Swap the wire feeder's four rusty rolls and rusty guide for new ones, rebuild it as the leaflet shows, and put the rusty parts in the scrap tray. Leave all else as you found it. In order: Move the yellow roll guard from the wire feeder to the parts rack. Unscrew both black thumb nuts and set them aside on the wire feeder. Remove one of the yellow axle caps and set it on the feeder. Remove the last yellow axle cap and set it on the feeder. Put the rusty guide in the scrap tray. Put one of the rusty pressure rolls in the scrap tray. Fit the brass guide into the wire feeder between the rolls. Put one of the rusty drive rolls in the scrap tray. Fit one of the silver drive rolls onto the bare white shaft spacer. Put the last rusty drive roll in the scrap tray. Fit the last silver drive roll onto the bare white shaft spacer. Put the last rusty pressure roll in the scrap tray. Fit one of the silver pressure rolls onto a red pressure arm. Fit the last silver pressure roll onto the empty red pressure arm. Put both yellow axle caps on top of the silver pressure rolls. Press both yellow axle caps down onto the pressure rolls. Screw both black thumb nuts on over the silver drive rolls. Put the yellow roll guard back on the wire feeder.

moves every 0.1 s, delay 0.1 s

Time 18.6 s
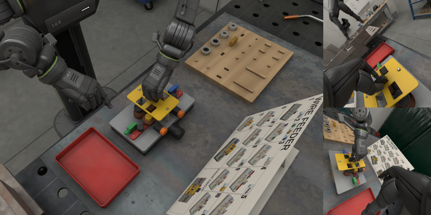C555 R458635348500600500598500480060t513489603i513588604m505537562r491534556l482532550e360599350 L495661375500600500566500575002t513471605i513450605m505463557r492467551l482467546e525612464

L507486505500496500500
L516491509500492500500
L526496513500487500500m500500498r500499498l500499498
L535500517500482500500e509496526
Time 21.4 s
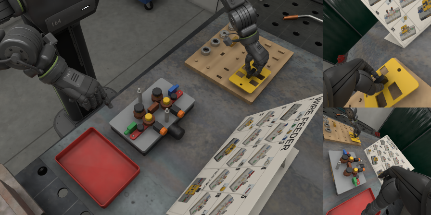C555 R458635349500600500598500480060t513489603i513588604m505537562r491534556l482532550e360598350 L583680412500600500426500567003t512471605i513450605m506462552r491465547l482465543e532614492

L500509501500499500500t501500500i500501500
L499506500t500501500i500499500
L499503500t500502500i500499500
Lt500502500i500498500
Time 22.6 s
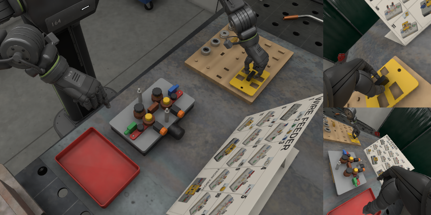C555 R460636350500600500597500477043t513501605i513575606m505537562r491534556l482532550e362598350 L583680412500600500426500567008t512476605i513445605m506465559r491466553l482466547e532614492

R521517519500515500500t500512500i500494499 L481475494500510500500t500508500i499492500l500500501
R526522524500518500500t500507500i500491500 L471479491500515500500t500509500i499490500m500499501r500500502l500500501
R530525527499521500500t500505500i500496500 L463483489500520500500i500493500m500499501l501500501
R531527529499522499500t500503500i500495500e552492500 L457487487500523500500e499493507
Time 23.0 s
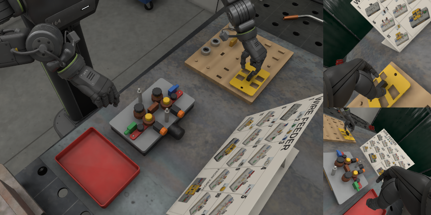C555 R467642356499600500591501459028t513511605i513567606m505537562r491534556l482532550e372596348 L575673410500600500436500577021t512484605i512436605m506464561r491466555l482466548e531612496

R532526528499522499500t500499500i500499500e556493503 L454488486500524500500m500499501
R531526528500521499500t501510499i501487498m500500499r500500499l501501499 L452489485500525501500l500500501
R528524526500520499500t500501500i500499500m501500500l501500500 L451489485500525501500
R525523523500518499500t500509499i500492499e550497511 L451489484500525501500
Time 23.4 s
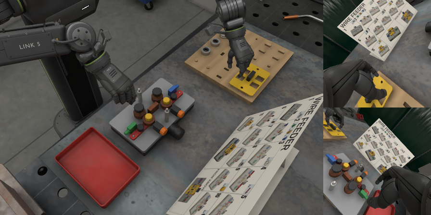C555 R478651365499600500579501439019t513517604i513560605m505537562r491534555l482533550e390594349 L561669405500600500459500591023t512485605i512436605m506463562r491466556l482466549e531610498

R519522518500514499500t499497500i499505500m500500501e542493513 L451489485500525501500l500501501
R514520514500511500500 L451489484500526500500
R508517508 L451489485500526500500
R503512504 L451489484500526500500
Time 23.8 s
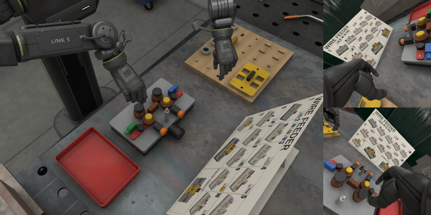C555 R484658370499600500570501428023t512514604i512564605m505537563r491534555l482533550e402593353 L545666401501600500486500599023t512486605i512436605m506463562r491466556l482467550e531609496

R500507501 L451490484500525501500e500499486
L451489484500525501500e500499482
L451490485500525501500e499497481
L452489485500525501500
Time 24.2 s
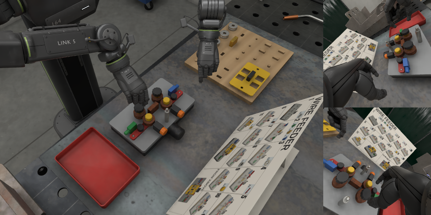C555 R484660370500600500569501428024t512514604i512564605m505537563r491534555l482533550e403594353 L530663396500600500514500599023t512486605i512436605m506463562r491466556l482467550e531609492

L452489485500525501500
R499499500 L453489485500525500500
L453490485500525500500
L454490486500524500500
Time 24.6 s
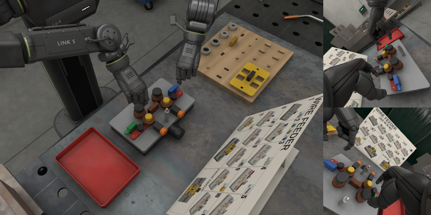C555 R484660370500600500569501428024t512514604i512564605m505537563r491534555l482533550e403594353 L515660391501600500541499591023t512486605i512436605m506463562r491466556l482467550e530609485

L457491487500522501500
L462493489500519501500e496502477
L470498491500515501500e496501480
L476502493499512501500
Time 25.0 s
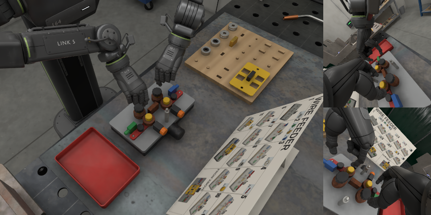C555 R484660370500600500569501428024t512514604i512565605m505537563r491534555l482533550e403594353 L502657387500600500561500579023t512486605i512436605m506463562r491466556l482467550e529609477

L485506496500508500500
L491507498
L496506500
hold
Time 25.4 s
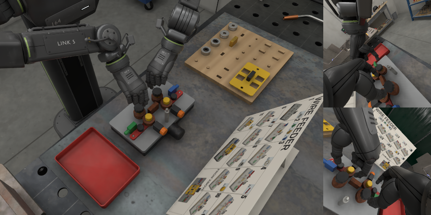C555 R484660370500600500569501428024t512514604i512565605m505537563r491534555l482533550e403594353 L498659386500600500566500575023t512486605i512436605m506463562r491466556l482467550e528610474

L499501501
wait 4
R499499500
hold
hold
R499500500500502499500 L499500501499502500500
R499501500499504499500 L499501501499504500500
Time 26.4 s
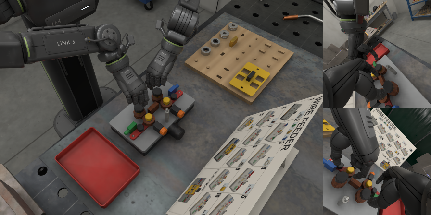C555 R484660370500600500569500427024t512514604i512565605m505537563r491534555l482533550e403594353 L498660386500600500566500575023t512486605i512436605m506463562r491466556l482467550e528610474

R499503501499508500500e509495505 L499503501500508500500
R499505501500512500500e514489510 L500505501500512500500
R499507501500516500500e519484514 L500506501500516500500
R499508501500519500500e521484516 L499507501500519500500
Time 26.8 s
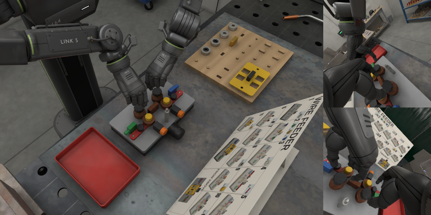C555 R484662370500600500560500420024t512514604i512565605m505537563r491534555l482533550e406591355 L498661386500600500575500567023t512486605i512436605m506463562r491466556l482467550e528613473

R499507501499519500500e522484517 L499508501500519500500
R499507500499518500500e521486517 L499507501500517500500
R499506500499514500500e517488515 L499506501500514500500
R499506501500511500500e515491513 L499507501500511500500
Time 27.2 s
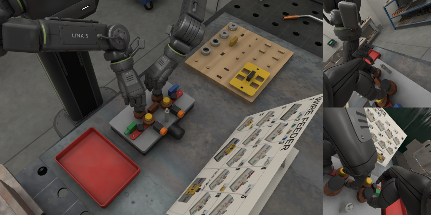C555 R484664370500600500543500410024t512514604i512565605m505537563r491534555l482533550e413586360 L498664386500600500586500551023t512486605i512436605m506463562r491466556l482467550e527616469

R499510501500507500500e513494511 L499511501500507500500
R499515501500504500500t500503500i500498500e512500508 L499515500500504500500t500496500i500504500
R499516500t500505500i500496500 L499516500t500494500i500506500
R499513500t500505500 L499514500
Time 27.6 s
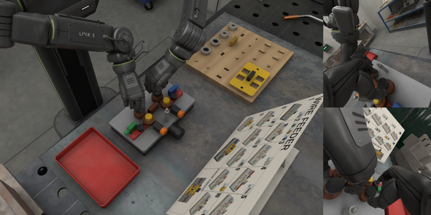C555 R484668370500600500537500407021t512516604i512563605m505537563r491534555l482533550e417585363 L498668386499600500589501545019t512483605i513439606m506463562r491466556l482467550e526619467

R499508500t500504500i500496500 Lt500495500i500506500
Rt500499500i500496500 L499504501t500498499i500503499
Lt501490497i502511497m500500499r500500499l501500499
Ri500496500 Lt502481494i503519494m500500497r500500497l501500498
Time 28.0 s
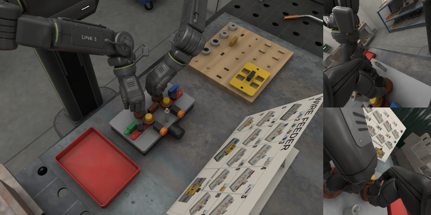C555 R484670370500600500537500407019t512517604i513559605m505537563r491534555l482533550e418586363 L498670386500600500589500545016t512480604i512441605m506463562r491466556l482467550e526620467

Rt501504500 Lt503476492i504524492
Rt502514497i502489497m500500498r500500498l500500498 Lm500500497l501500498
Rt502522494i503481494m500500497 Lt502477493m500500497r500500498l501500498
Rt502524493i503479492r500500497l501500498 Lr500500498
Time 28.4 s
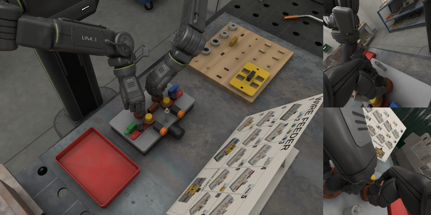C555 R484671370500600500537500407016t512519604i513557605m505537561r492534554l482533549e417586363 L498670386499600500589500545014t513479604i514442605m506463558r491466553l483467548e526620467

R499499501500495500500t502524493i503478492m500500497l501500498 L499500501500496500500m500500497r500500498l500500498
R499499501500487500500r500500498 L499500501500487500500
R499499501500471500500m500500497r500500498l500500498 L499500501500471499500m500500498r500500498l500500498e507489518
R499499501500453500500r500500498l500500498e463511474 L499500501500452499500m500500498r500500498
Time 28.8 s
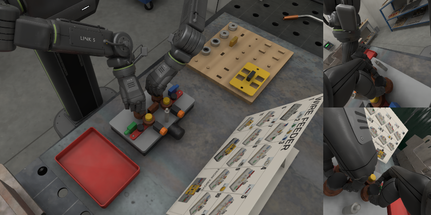C555 R484671370500600500548500412015t512519604i513557605m505537558r492534551l483533546e415586362 L498670386500600500583500556014t511479604i515442605m506463555r492467551l482467545e527619469

R499499501500440500500e452521467 L499500501500439499500
R499499501500435499500m500500498r500500498l500501498e450526468 L499500501499435500500t506478493m500499498r500499498l500499499e503463517
R498500500501436499500e458521476 L499500502499438501500e500479510
R498500500501441499500 L498500502498443501500
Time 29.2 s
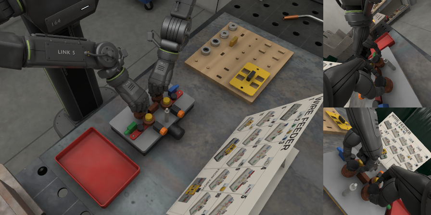C555 R484671370499600500593501462014t513521604i513558605m505537555r492533549l482533544e401592353 L498670386501600501529499596014t512479604i515442605m506462553r492466548l482466544e529608476

R499500500501447499500t501521493m500500498r500501499l500501499e483505493 L499500501498447500500
R499499500500451499500 L499500501498449500500t506478493r500499499l500499499
R500499500500450499500 L499500501499449499500
R499499500501448499500t500520494m500501499r500501499l500501499 L499500500499447499500e489497468
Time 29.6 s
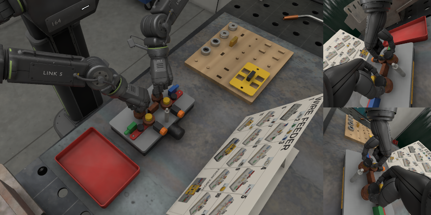C555 R484671370499600499598501519014t514521604i512558605m505537554r492534548l482534543e396595350 L498670386499600500472500596014t512478604i515441605m506462553r492465548l482465543e528608473

R499499500502443499500 L498500500500444499500e482482458
R498499500502437499500 L498500500500437499500e470465446
R498499501502436499500 L498500500501437499500e461457442
R498499501502445499500t498520494r499501499 L499500500501445499500e460461449
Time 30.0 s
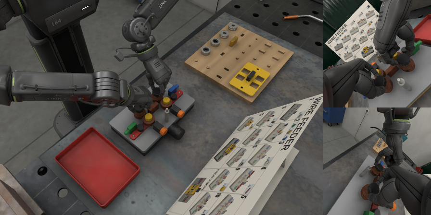C555 R484670370500600499566501575014t514521604i512559605m505538553r492535547l482535543e399611348 L498670386499600499419499559014t513478604i515442605m506462553r492465547l482465543e520600459

R498499501502463500500t499512497i502485496r500501500 L499499500501464498500t503486496i500515496r500499500e465465464
R499499501502489500500t500502500i500497500r500500501 L499499500501489498500t501497500i500502500r500499500e476470483
R499499500501515500500t501499500i501500500r500499500 L499500500500515499500t500501500i500499500r500501500e492477502
R499500500500541501500t501498500i501501500 L499500501500540500500t500501500i501498500r500501500e512491524
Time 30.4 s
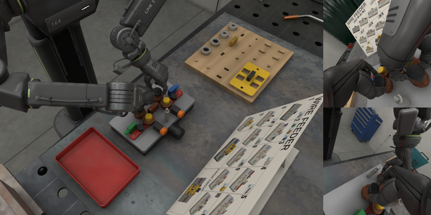C555 R484670370501600501545499589016t513520605i512561606m505538553r492535548l482535543e403615349 L498670386500600500407500538016t512480605i514440606m506462553r492465547l482465543e511589451

R499500501499557501500t501498500i500501500 L500500501500556500500t500501500i501498500
R499500501500562500500t501497500i500501500 L500499502500561500500t500502500i501498500
R500498503500560499500t500495500i500502500m500499503r500500502l500499502e488448505 L501498502500560500500t500506500i500496500m500501503r500500502l500500501
R499498503501555498500t499496500i500503499m500500505r500499505e499447511 L500498502499556500500t500505500i499498500m500501506r500501503l500501503e519507534
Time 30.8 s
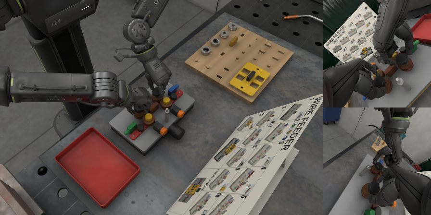C555 R484671369499600499590502544021t514517604i512563606m505537554r492535548l482535543e395604348 L498671386500600501447499585020t513483605i515437606m506462553r492465548l482465543e519589463

R498498504501551499500i500501500m500500505r500499504l501498505e504464509 L500499502499553500500t500503500i498499500m500502506l501502504e516510529
R498499503501548499500t499499500m500500505l500499503e502494502 L500500502499551500500m500500506r500501505l501501504
R499498502501548499500i500499500m500499504r500500502e503513497 L500499501499549500500l500500503e507507513
R501498500500549498500m500499503l500500501 L501498498499548500500l500500502e512523513
